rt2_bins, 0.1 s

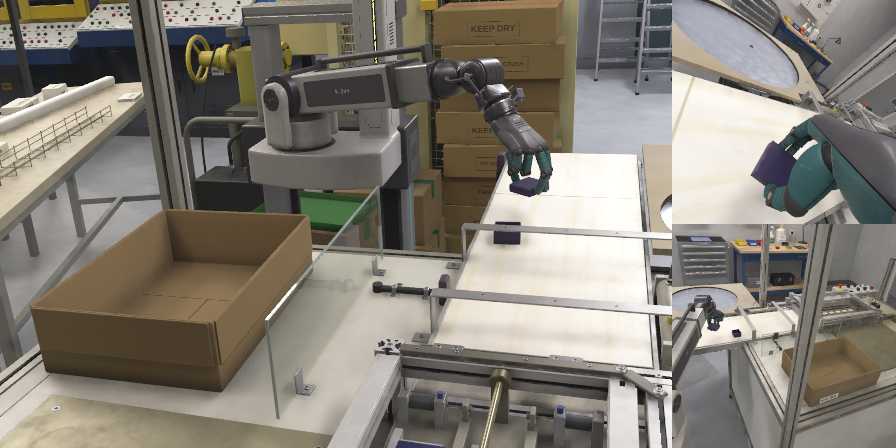R 348 588 71, -1 1 -100, 61 79 0, 47, tips 15 15 122, 24 78 123, 7 78 122, -8 28 67, -17 31 58. Camera 1824 722 574, -88 -32 -36, -32 95 -7

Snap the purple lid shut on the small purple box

0 135 126 128 128 128 113 165 128 128 128 128 128 128 128 128 128 128 128 127 128 128 128
